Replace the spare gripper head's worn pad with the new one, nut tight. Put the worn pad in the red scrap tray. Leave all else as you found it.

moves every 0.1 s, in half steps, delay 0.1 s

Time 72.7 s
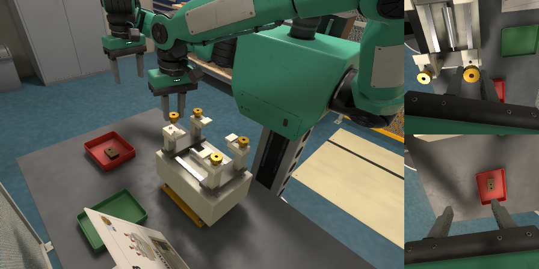C538 R448578420501600500427501432068e439554507 L486585379501600500410501456029e560496334

R438496568 L498512506
R449496553 L502512502
R464496538 L502510500
R483496517 L502508500
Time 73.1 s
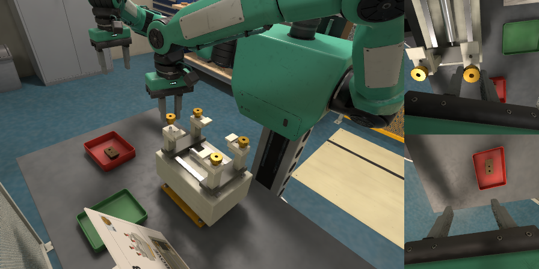C538 R434578434501600500427501432068e445557520 L485589382500600500410500456029e557497335

R496496504500502502500 L504504500
L504502500
R504498500 L504500498
hold
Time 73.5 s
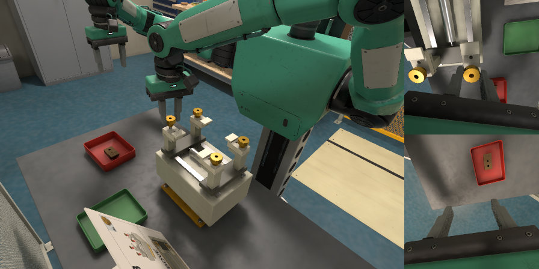C538 R431577437500600500426500433068e446558521 L484590382500600500410500456029e556498335

hold
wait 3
R506496496
hold
hold
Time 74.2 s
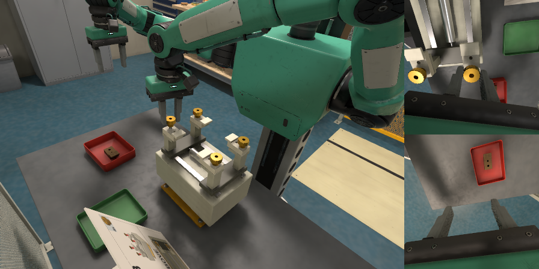C538 R432577437500600500426500433068e446558521 L485590382500600500410500456029e556498335

hold
L504500502
L504504500
hold
L504502498
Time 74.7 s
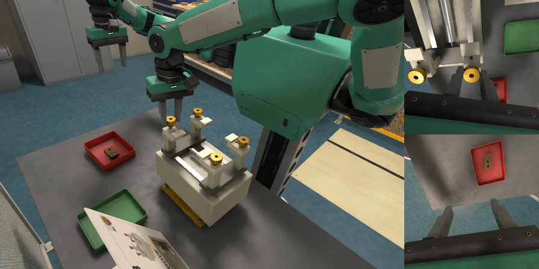C538 R432577436500600500426500433068e446558521 L485591382500600500410500456029e556498335

hold
L502500500
L502500500
L504500500
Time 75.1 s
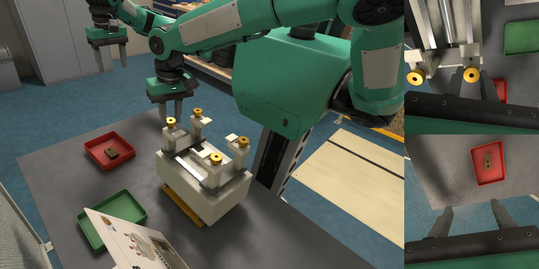C538 R432577436500600500426500433068e446558521 L485592382500600500410500456029e556498335

L504502500
hold
hold
L504502500500510500500
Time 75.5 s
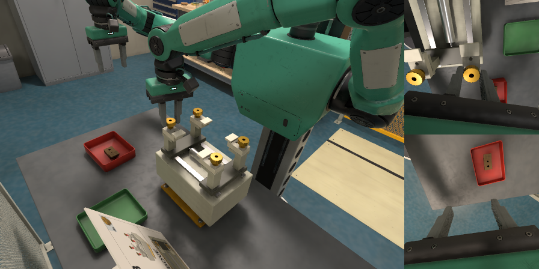C538 R432577436500600500426500433068e446558521 L484592382500600500410500456029e556498335

L506502500500520500500
L504502500500532500500
L504502500500542500500
L504502500500552500500
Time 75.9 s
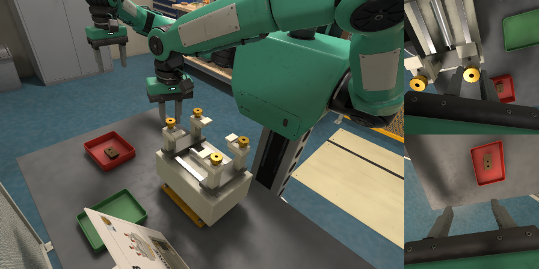C538 R432577436500600500426500433068e446558521 L484592382500600500404500472029e555500334

L504502500500562500500
L504502500500578500500
L504502500500590500500
L504502500502594500500
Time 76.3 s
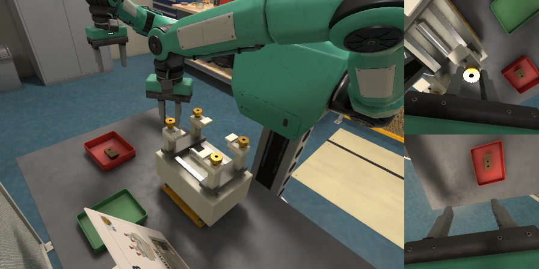C538 R432577436500600500426500433068e446558521 L484592382500600500402500522029e554505329

L504502502502594500500
L504502502500594500500
L504502502500594500500
L504502502502594500500e489536481
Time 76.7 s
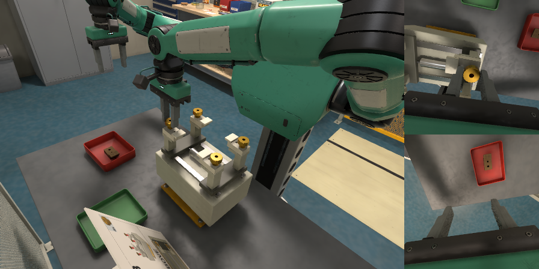C538 R432577436500600500426500433068e446558521 L484592382500600500438500579029e552513323

L504502502502594500500
L504502502500596500500
L504502502500594500500
L504502502502592500500
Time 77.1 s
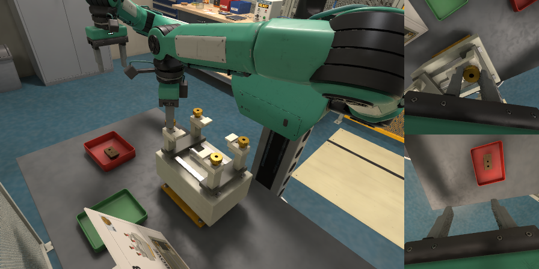C538 R432577436500600500426500433068e446558521 L484592382500600500503500600029e551520319

L504502502502594500500
L504502502500594500500
L504500500500594500500
L506500502500594500500e492528494
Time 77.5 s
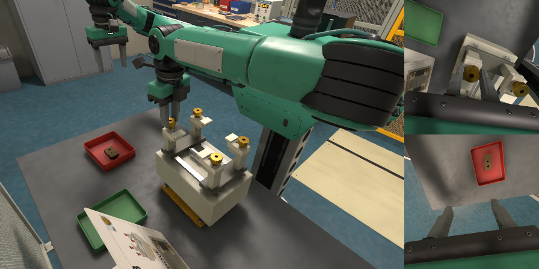C538 R432577436500600500426500433068e446558521 L484592382500600500566500575029e549527316

L506500502500594500500
L506500502500594498500
L504502502500594498500
L504502502500594500500
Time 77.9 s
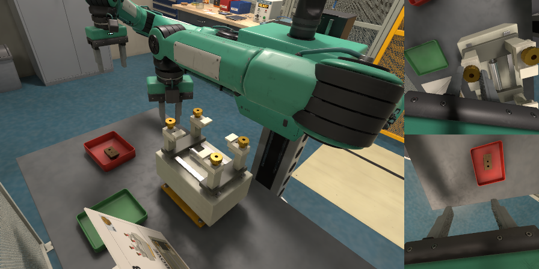C538 R432577436500600500426500433068e446558521 L484592382500600500599500516029e548532314

L504500502502594500500e494524496
L504500502502594498500
L506500502500594500500
L504500502500592500500
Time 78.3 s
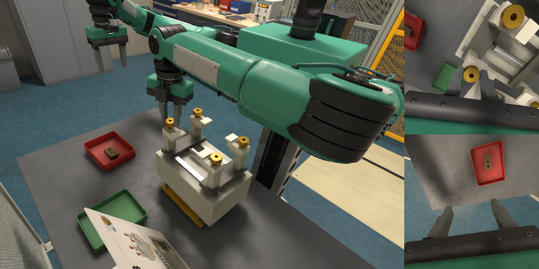C538 R432577436500600500426500433068e446558521 L485592382500600500586500449029e547537313

L504500500500592498500
L504500500500594500500
L506500500500592500500
L504500500500584498500
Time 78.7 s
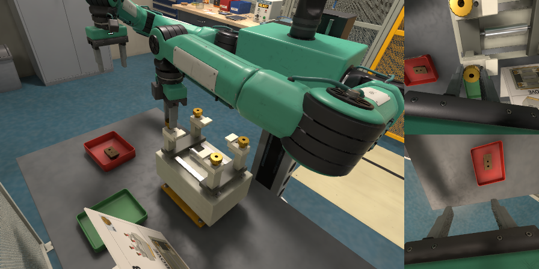C538 R432577436500600500426500433068e446558521 L485592382500600500534500406029e546542312

L504500502500574498500
L504500502500558500500
L504500502500542500500e498502502
L504500502500522500500
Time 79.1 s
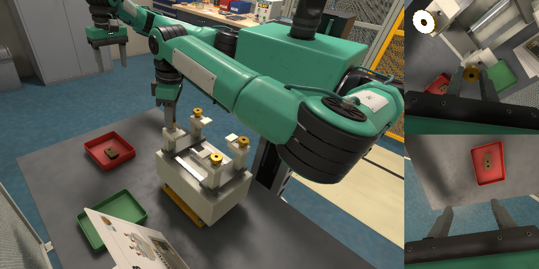C538 R432577436500600500426500433068e446558521 L485592382500600500486500401029e546545312

hold
hold
L504500502500500500515
L504500502500500500511
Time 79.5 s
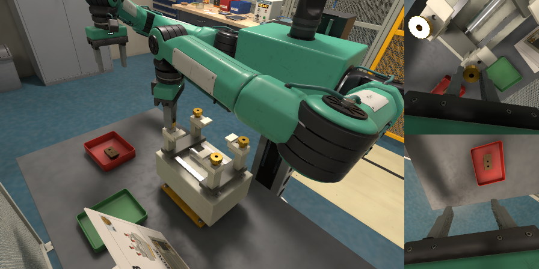C538 R432577436500600500426500433068e446558521 L485592382500600500479500402031e546545312

hold
hold
L504498500500496500500
L504498498500480500500
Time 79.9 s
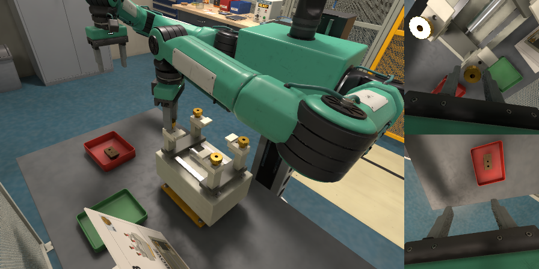C538 R432577436500600500426500433068e446558521 L485592383500600500479500402040e546545312

L504498498500460500500
L504500500500438500500
L504500500500420500500
L504498500500406500500
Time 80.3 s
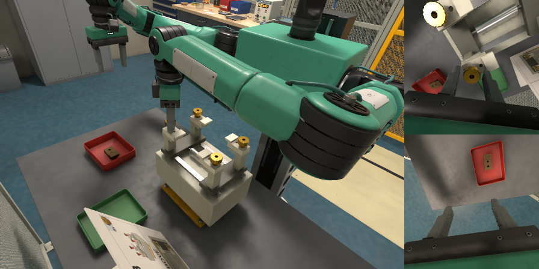C538 R432577436500600500426500433068e446558521 L485593382501600500515500401040e546544312

L502496500500394502500
L502496500500390502500
L502498500500392500500e504474506
L502498500500392500500
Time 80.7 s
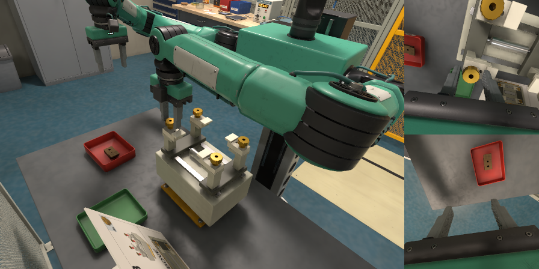C538 R432577436500600500426500433068e446558521 L485592382500600500580500440040e547540313

L504498500500390500500
L502498500500390500500
L504498500500392500500
L502498500500392502500
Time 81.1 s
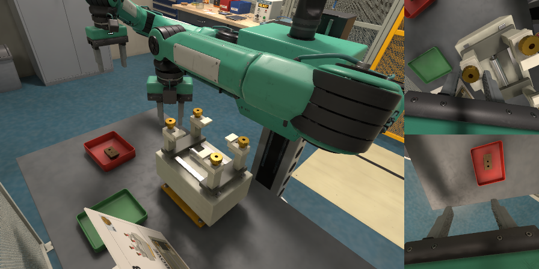C538 R432577436500600500426500433068e446558521 L485592382501600500599499516040e548534314

L502498500500392500500e505468510
L504498500500390500500
L504498500500390500500
L502498500500390502500
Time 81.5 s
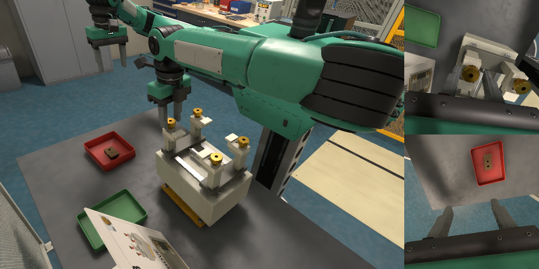C538 R432577436500600500426500433068e446558521 L485592383500600500556500583040e549527316

L502498500500392500500
L504498500500392500500e505464518
L504500500500392500500
L504498500500392500500
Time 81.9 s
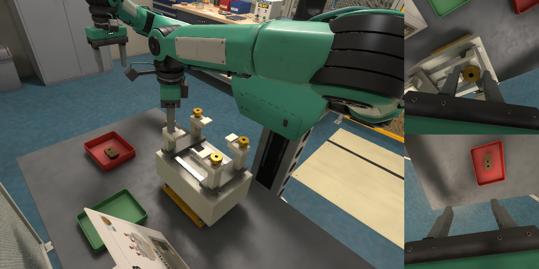C538 R432577436500600500426500433068e446558521 L485592382500600500479500598040e551520319

L502498498500390500500
L502498498498390500500
L504498500500392500500e506458532
L504498502500390500500
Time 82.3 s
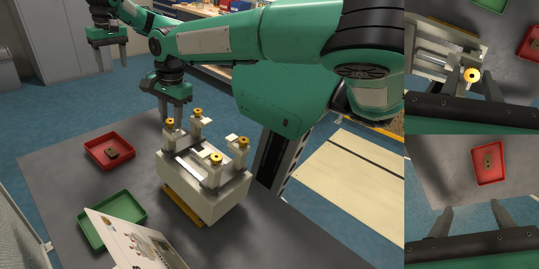C538 R432577436500600500426500433068e446558521 L485593382500600500415500552040e552512324

L504498502500394500500
L502498500500406500500
L502496498500422500495
L502496498500440500500
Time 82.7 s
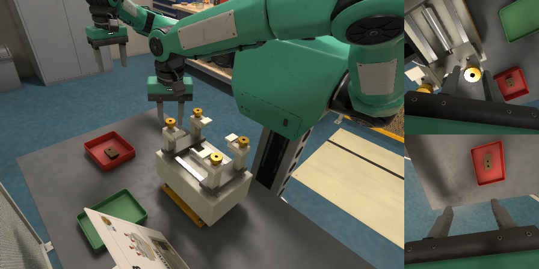C538 R432577436500600500426500433068e446558521 L485593382500600500402500481040e554503331

L502496500500458500500
L502498498500478500500
hold
L504498500500498500500
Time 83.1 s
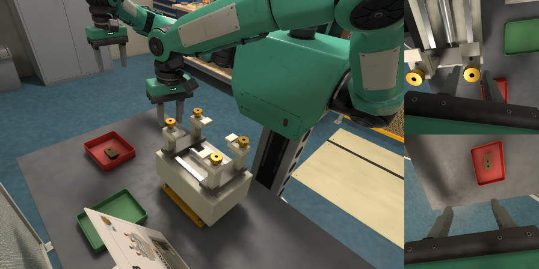C538 R432577436500600500426500433068e446558521 L484592382500600500410500456040e555499334

L504498500500500500461
hold
hold
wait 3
L504498502500514500500
